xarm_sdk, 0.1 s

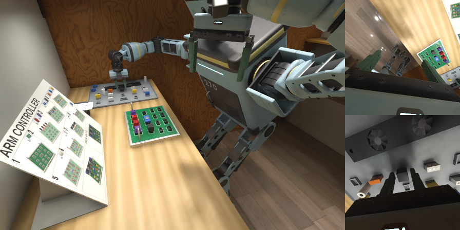R 464 -537 832, -1 -1 -100, -99 15 1, 41. L 355 241 1160, 0 0 -100, 52 -86 0, 110. Base. Camera 630 556 1293, -38 -75 -54, -89 45 0
right.set_servo_cartesian([464.1, -536.9, 831.8, 179.4, -0.4, -98.6])
right.set_gripper_position(316)
left.set_servo_cartesian([354.5, 241.3, 1159.8, -180.0, 0.1, 31.2])
left.set_gripper_position(850)
base.move(0.0, 0.0, 0.0)

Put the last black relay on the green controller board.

right.set_servo_cartesian([463.4, -536.4, 829.4, 179.5, -0.4, -98.5])
left.set_servo_cartesian([354.5, 241.2, 1159.7, -180.0, 0.1, 31.2])
